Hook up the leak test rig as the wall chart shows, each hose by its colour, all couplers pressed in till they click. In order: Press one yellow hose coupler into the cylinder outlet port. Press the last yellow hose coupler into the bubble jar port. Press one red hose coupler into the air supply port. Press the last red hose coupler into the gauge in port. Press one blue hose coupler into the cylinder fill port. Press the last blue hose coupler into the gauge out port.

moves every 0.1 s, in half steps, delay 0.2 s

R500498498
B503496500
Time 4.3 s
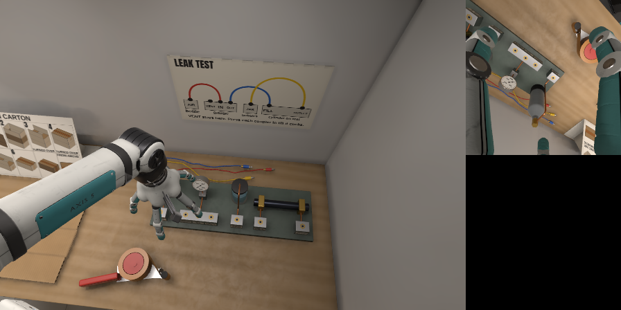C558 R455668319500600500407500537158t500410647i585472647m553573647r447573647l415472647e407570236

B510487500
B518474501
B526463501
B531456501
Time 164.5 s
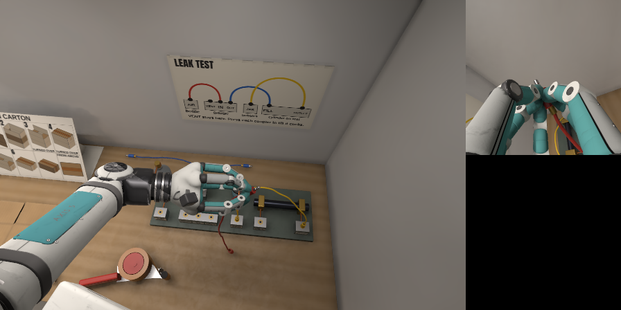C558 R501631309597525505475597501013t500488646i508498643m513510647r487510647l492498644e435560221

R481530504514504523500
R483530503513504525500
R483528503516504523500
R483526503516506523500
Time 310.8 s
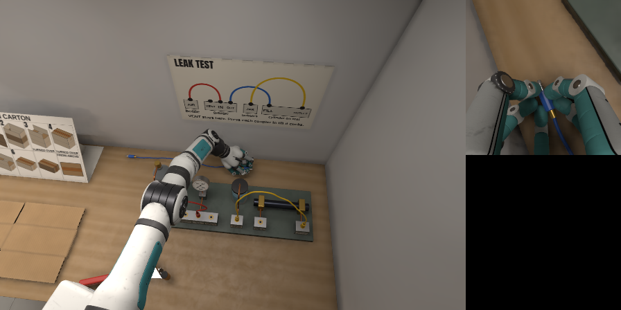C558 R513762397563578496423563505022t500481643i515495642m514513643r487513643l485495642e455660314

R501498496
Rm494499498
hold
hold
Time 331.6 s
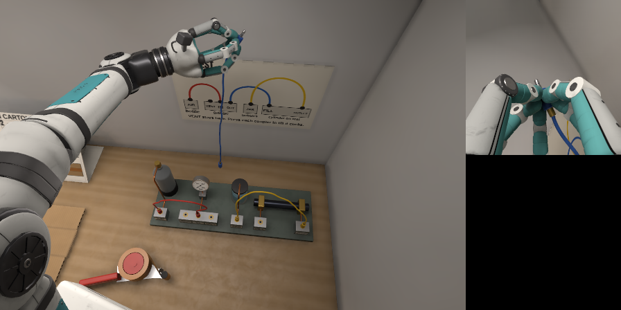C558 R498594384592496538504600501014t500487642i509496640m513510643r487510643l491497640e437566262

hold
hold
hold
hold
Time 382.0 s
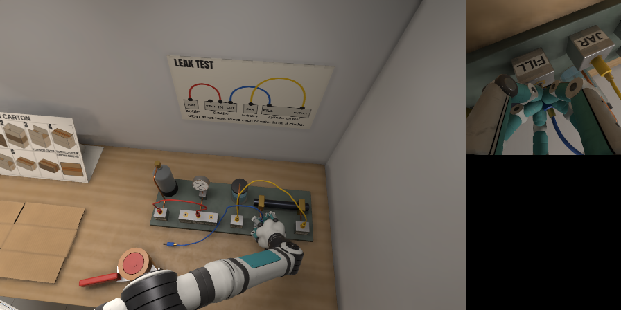C558 R525745329482575563479434572014t500487642i509497640m513509643r487509642l491497640e462636257

R496494499481500494500
R498494502479500494500
R498494502479500494500
R498494502479500494500
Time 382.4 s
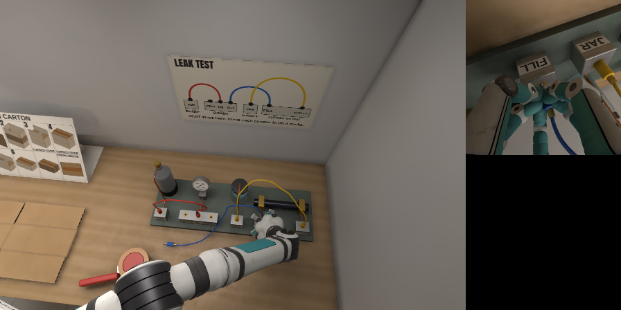C558 R525745329485586549476448582013t500487642i509497639m513509642r488509642l491497639e460632261

R498494500479500494500
R498494500479500492500
R498494500481500492500
R498494500481500494500
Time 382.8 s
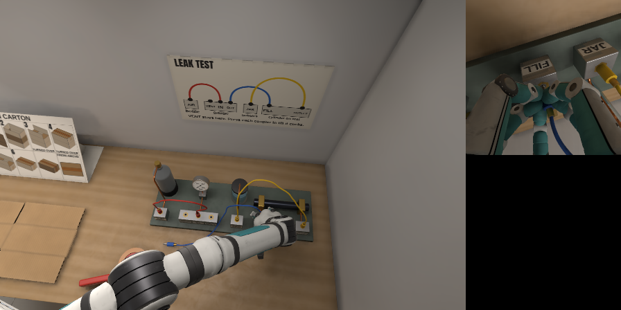C558 R525744329489592537474461588014t500487642i509497640m513509643r488509642l491497639e458630264

R498494500481500494500
R498494502479500494500
R498494500479500492500
R498496502481500492500t500504499i496502499m489493495r510494495l504502499
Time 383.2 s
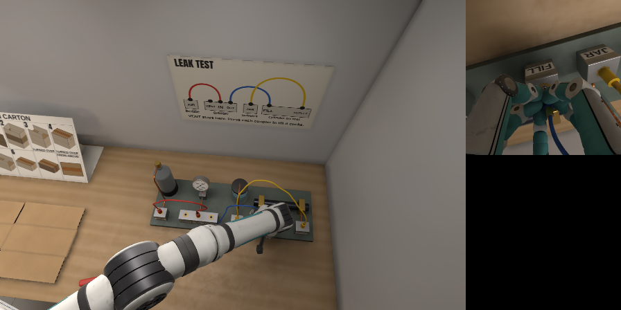C558 R525744329493597524473475593014t500487642i509497639m513510643r488509642l492497639e456630267

R498496500483500495500m489493495
R498496500487500495500i496502498m489493494l504502498
R498498500t500505498i495502497m488492493r511493494l505502497
Rr511492494
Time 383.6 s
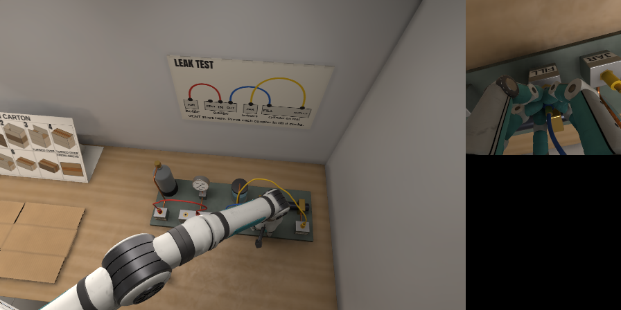C558 R525743329497599510472489595013t500488642i508497640m513509644r488509643l492497640e453631271

hold
Ri494502497r512492493
hold
Rt500505497l505502497
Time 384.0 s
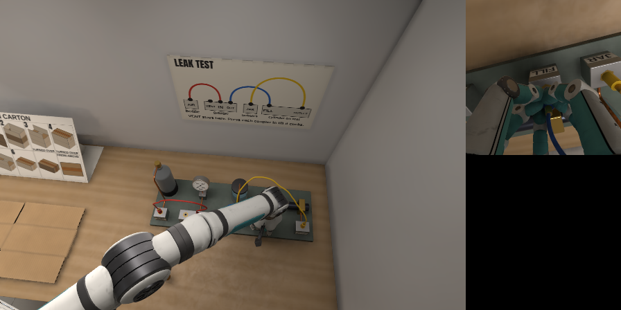C558 R525743329498600509472491596012t500488643i508498640m513509644r488508644l493497640e453632272

Rm487492493
hold
hold
hold
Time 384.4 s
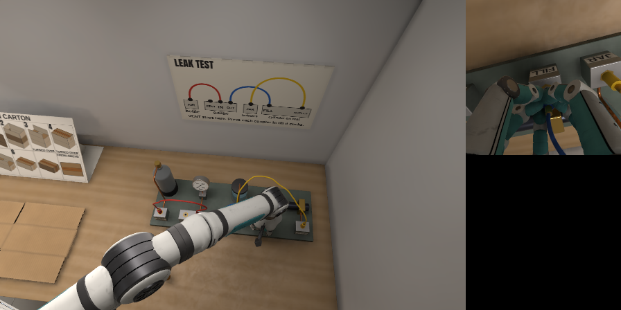C558 R525743329498600509472491596012t500488643i507498640m513509644r488508644l493497640e453632272

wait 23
Rt500503499i497501499m490495494r510495495l502501499
R498500498m491493494r509494495
R499500496t500499500i501500501m494497497r506497497l499500501
Rt500496502i507498504m497502500r502503501l493498504
Rt500489503i515495505m502509502r497509502l485496506
Rt500487502i518495504m505513502r495513502l482495505
Rt500488502i515496503m506515502r494515502l485496503
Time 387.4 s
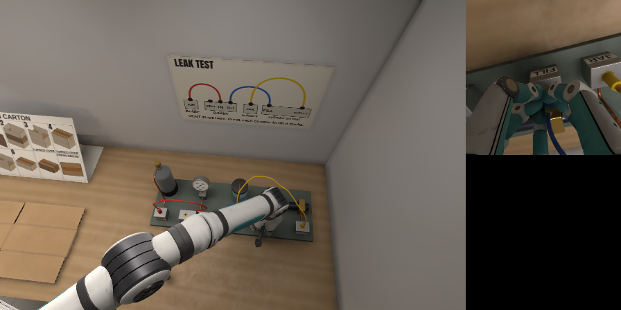C558 R525743329498600509472491596015t500486644i509497642m513509644r487509644l491496641e453632272

R498498498m504512501r496511501
Rm501504501r499504501
Rt500499500m499500500r501500500
R498496502m499498500
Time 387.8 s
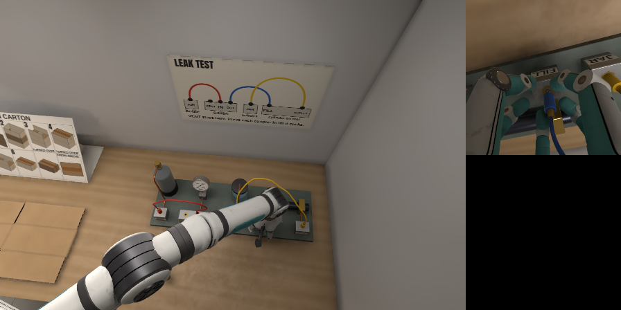C558 R525743328498600509472491596044t500471647i527492647m518525647r482525647l473491646e453632272

R495494505
R494492509
R494490511
R494488509
